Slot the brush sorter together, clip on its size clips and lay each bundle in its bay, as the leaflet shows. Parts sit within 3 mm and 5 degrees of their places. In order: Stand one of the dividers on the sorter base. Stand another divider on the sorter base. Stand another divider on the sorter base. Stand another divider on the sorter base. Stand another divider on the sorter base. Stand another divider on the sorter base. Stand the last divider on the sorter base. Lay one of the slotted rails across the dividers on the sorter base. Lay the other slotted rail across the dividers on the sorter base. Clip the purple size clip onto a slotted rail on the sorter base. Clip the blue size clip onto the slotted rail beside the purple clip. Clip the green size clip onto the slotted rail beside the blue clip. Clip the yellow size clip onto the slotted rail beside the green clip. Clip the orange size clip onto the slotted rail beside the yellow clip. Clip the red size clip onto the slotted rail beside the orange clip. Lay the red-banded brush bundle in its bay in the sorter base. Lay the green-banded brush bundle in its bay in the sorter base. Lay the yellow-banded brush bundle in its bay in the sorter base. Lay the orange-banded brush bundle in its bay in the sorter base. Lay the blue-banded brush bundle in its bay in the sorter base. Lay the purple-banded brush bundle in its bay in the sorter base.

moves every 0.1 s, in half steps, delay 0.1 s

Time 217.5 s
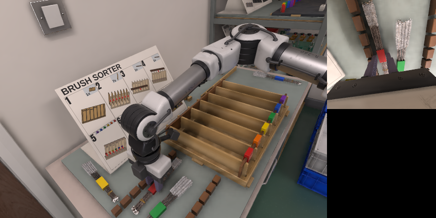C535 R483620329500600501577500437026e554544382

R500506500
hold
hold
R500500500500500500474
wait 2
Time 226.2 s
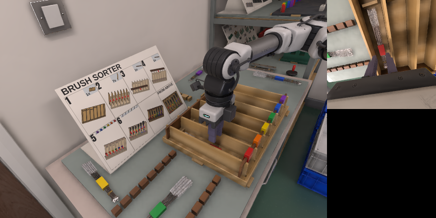C535 R529600354499600499567501574025e608545399

R461480465500532500500
R461496465500536500500
R464500468500538500504
R467500468500538500500
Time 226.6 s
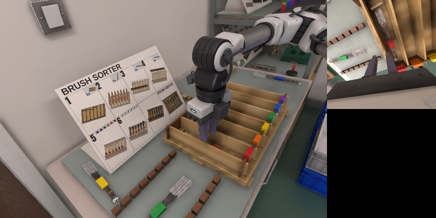C535 R522594347499600500581501558025e597539397

R468500469500536500500
R469500471500536500500
R471500473500538500503
R470500475500538500500e461494489
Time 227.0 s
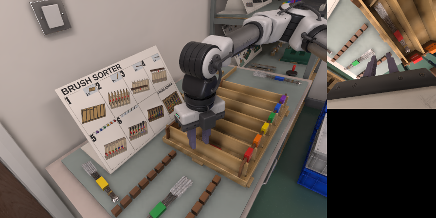C535 R515594340500600500594500534029e587536395

R472500477500536500500
R472500477500536500500
R473500476501536502500
R473500476500538503500
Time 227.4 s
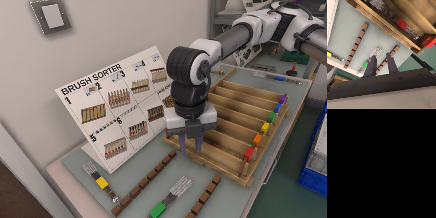C535 R509594335500600500600500507028e578534392

R473500476498538501500
R472500474500536500505
R473500473500536500503
R472498471500536500500
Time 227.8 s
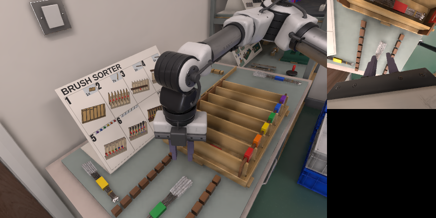C535 R503594330500600500598500479028e571531388

R471498473500536500504
R468500472500538500500
R468502469501538502500
R465502466501536502500
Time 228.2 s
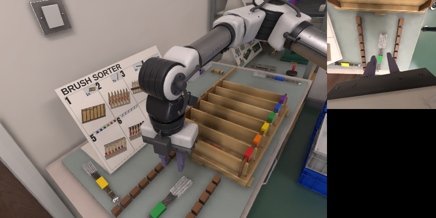C535 R497594324500600500588500453031e563528384

R461504465500536500500
R459516462498532501500
R459536462500524500500
R472556474500514500500
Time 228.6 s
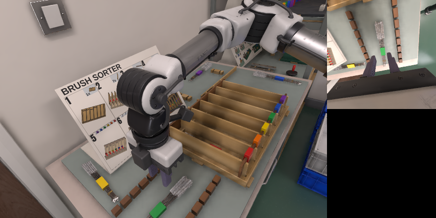C535 R489595316500600501573500432032e554528377

R487568488
R496566498
R500554500
R500540500
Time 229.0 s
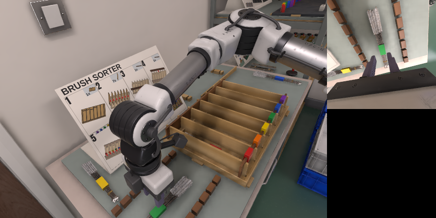C535 R485608313501600501568500427032e548534374

R500526500
R500514500
hold
hold
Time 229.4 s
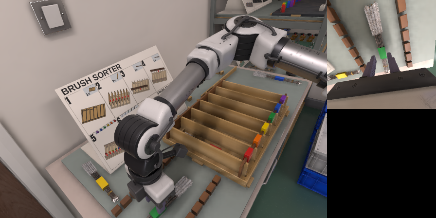C535 R485614313500600501569500427032e547537374

hold
R502506499
R500512497
R500518497498500501500
R502522499
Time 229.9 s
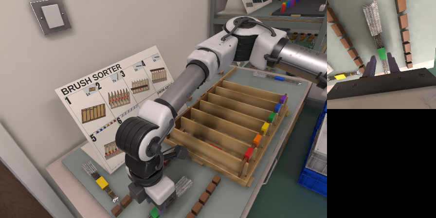C535 R485616312500600501569500427032e547538374

R502522499
R502520499
R500516500
R500512500
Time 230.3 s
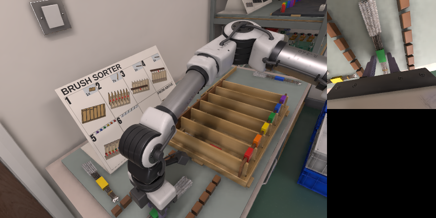C535 R485620312500600500569500427032e546540375

R498506501
hold
hold
R500500500500498500468
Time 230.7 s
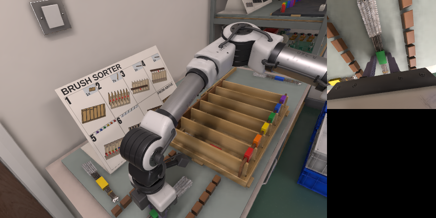C535 R485622312500600500569500427032e546541375

hold
R500500500500500500500
hold
hold
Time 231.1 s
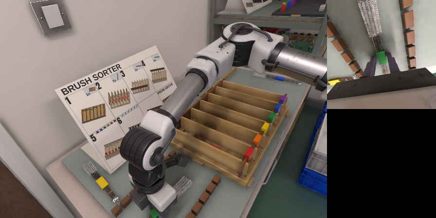C535 R485622312500600500569500428032e546541375

hold
hold
hold
R500490500
R500478500
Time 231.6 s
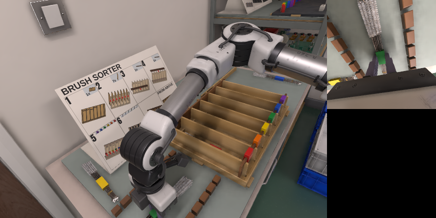C535 R485621312500600500569500428021e546540375

R500464500
R500454500
R500442500
R500430500
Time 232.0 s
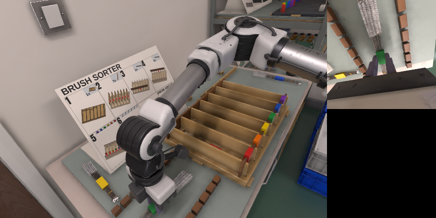C535 R485613312499600500569500428021e547537375

R504422502
R511420509
R531440529
R549464550500496500500
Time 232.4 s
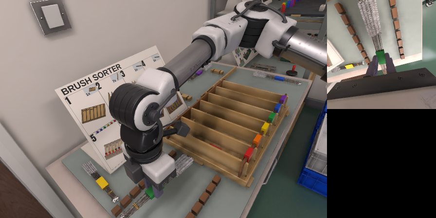C535 R486597313499600500569501428021e551529375

R561484564500486500500
R564496567500474497500
R561502564500468497500
R557500559500464497500
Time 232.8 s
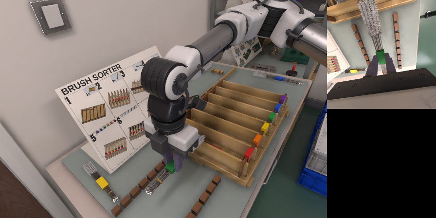C535 R499594327499600500578500437021e566527384

R553500555502462499500
R549500550500462500500
R546500547500464500500
R544500547500464500500
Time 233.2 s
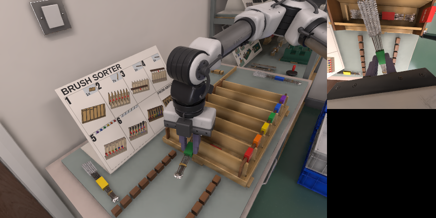C535 R512594339499600500593501464021e585530393

R544500544502464499500
R541498541500464497500
R541498541500462497500
R540500542500462500500
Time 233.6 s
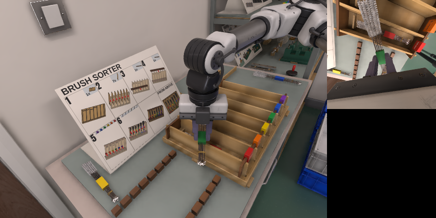C535 R519594347500600500599500487021e594533395

R541500541500464500500
R540500540502464499500
R538500541502462499500
R540500542500462500500
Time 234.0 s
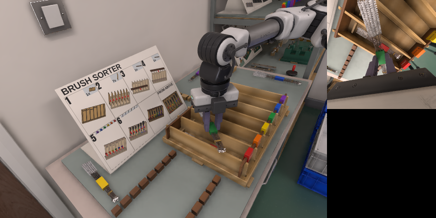C535 R528594356500600500599500515021e607536397

R542500545500464500500
R544500544500464500500
R545500546502462499500
R546500547502462499500
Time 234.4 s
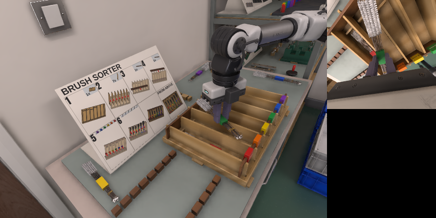C535 R537594366500600500591500541021e620541397

R549500550502464499500
R552498553499464498500
R556500558499464498500
R558500561502468499500
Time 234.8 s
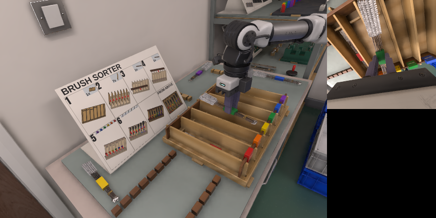C535 R548594377500600500576500565021e634546395

R554502556502478499500
R548506549500488500500
R536516538500494500500
R525524526
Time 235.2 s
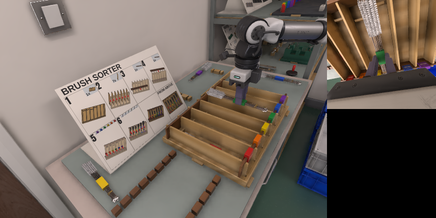C535 R559595388500600500566500575021e647550390

R513526515
R504520505
R501512502
hold
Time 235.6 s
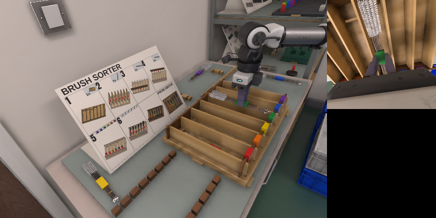C535 R561600391500600500566499575021e651553388

hold
hold
R500506500
R498516501
R498524501
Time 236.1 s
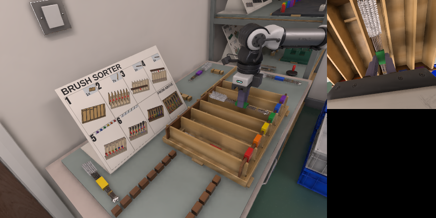C535 R561601391500600500566500575021e651553388

R500528500
R500532500
R500534500
R500534500498500501500
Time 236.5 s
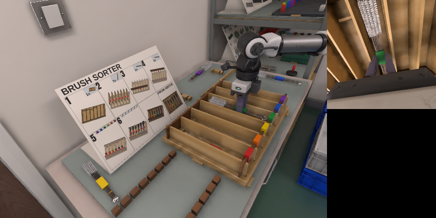C535 R561607391500600500566500575021e651556388

R500532500
R500526500
R500522500
R500516500
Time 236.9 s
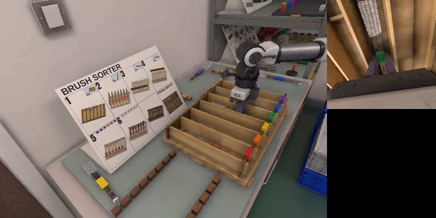C535 R561613391500600500566500575021e652560387

R500510500
hold
R500502500
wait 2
R500500500500500500515
R500500500500500500504
hold
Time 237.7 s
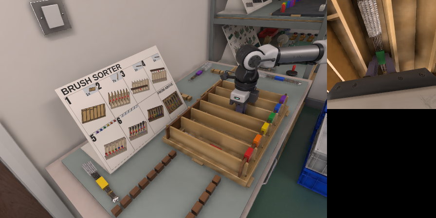C535 R561615391500600500566500575021e652561387

hold
hold
hold
hold
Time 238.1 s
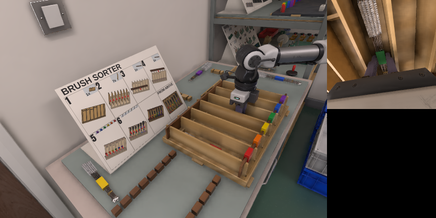C535 R561615391500600500566500575025e652561387

hold
R500482500
R500460500e498486501
R500442500
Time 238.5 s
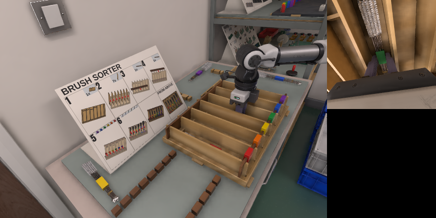C535 R561614391500600500566500575025e652560387

R497434497
R489426494
R473424487
R446448475
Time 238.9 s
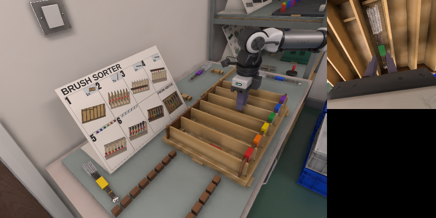C535 R560600390500600500566500575025e650554388

R420478463
R408496458
R408500456500502500500
R409500457
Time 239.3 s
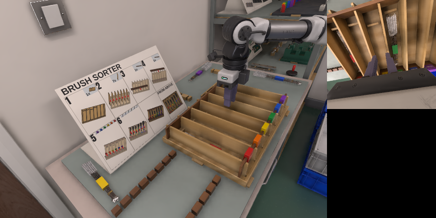C535 R545593383500600500566500575025e634547395

R409500457501502502504
R408500456
R408502456
R408500456500502500500
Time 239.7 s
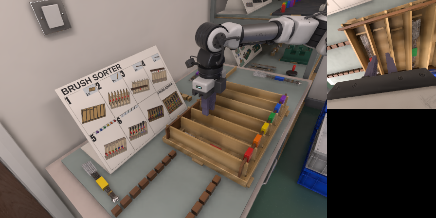C535 R526593374500600500567500574025e612545399

R407500457
R407500457
R409500457501502502500
R408498456
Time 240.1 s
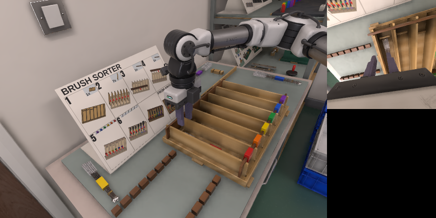C535 R506593364501600500568499573029e589543397

R405498455500502503500
R405500455
R409502457500502500504
R409502457500502500500
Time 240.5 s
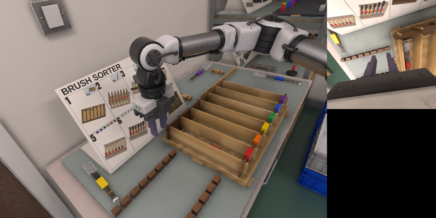C535 R486593355500600500569500572029e569542390

R408502458501502502500
R407502457
R408502456
R408502456
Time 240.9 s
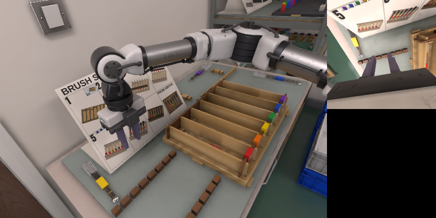C535 R466593346501600501570499571033e550542378

R409506460
R419524465
R431544473500502503503
R457560484
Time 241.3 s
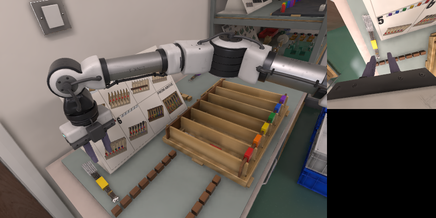C535 R448595337501600501570499571033e534544362

R483568496
R497562503
R500550503500498500494
R501536502
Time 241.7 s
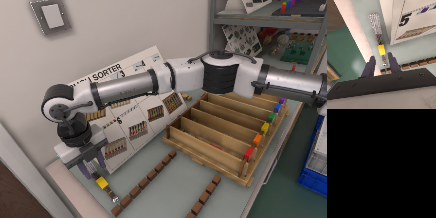C535 R442610335500600501571500571036e530552357

R503526500500500500500
R501512502
R500504500
hold
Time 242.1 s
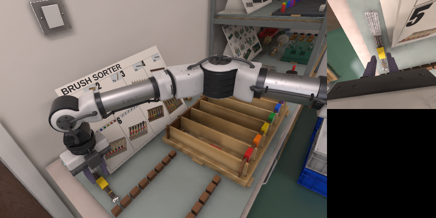C535 R442614335500600501570499571030e530553357

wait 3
R500506500
R502514499
R502520499
R502522499498502501500
